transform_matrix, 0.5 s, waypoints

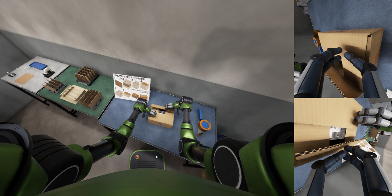R 547 -197 170, 20 71 -67, -7 69 72, 0, tips 0 -2 141, 12 12 146, -12 5 144. L 485 -68 136, -18 -69 -71, 35 63 -70, 5, tips 0 12 146, 12 -11 146, -12 -11 147. Base. Head 0 57. Camera 103 -1 1030, 54 0 -84, 0 -100 0
right matrix: -0.979 -0.065 0.195 0.547 0.097 0.693 0.715 -0.197 -0.182 0.718 -0.672 0.170; gripper: 0.000; thumb: 0.000 -0.002 0.141; index: 0.012 0.012 0.146; middle: -0.012 0.005 0.144
left matrix: -0.920 0.350 -0.176 0.485 0.370 0.627 -0.685 -0.068 -0.129 -0.696 -0.707 0.136; gripper: 0.005; thumb: 0.000 0.012 0.146; index: 0.012 -0.011 0.146; middle: -0.012 -0.011 0.147
base: 0.000 0.000 0.000
head: 0.000 0.996

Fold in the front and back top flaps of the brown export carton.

right matrix: -0.981 -0.070 0.182 0.530 0.077 0.720 0.689 -0.193 -0.179 0.690 -0.701 0.135; gripper: 0.005; thumb: 0.000 -0.012 0.146; index: 0.012 0.010 0.146; middle: -0.012 0.010 0.146
left matrix: -0.920 0.350 -0.176 0.484 0.371 0.629 -0.684 -0.067 -0.129 -0.694 -0.708 0.132; gripper: 0.017; thumb: 0.000 0.023 0.148; index: 0.012 -0.010 0.146
head: 0.003 0.996
